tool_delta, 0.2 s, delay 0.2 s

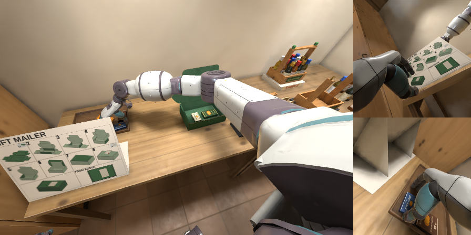R -363 629 481, 0 100 0, -92 0 -39, 91, tips 21 2 153, 30 113 155, 6 113 154. L -419 601 -34, -34 50 80, 19 86 -46, 44, tips 21 -26 153, 30 -90 155, 6 -90 155. Base. Head -35 49. Camera 1449, 0 76 65, 100 0 0

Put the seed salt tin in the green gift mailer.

R500506501500500500497t500504500i500500500m500500500 L500500500500500500501t500500500 B500500500
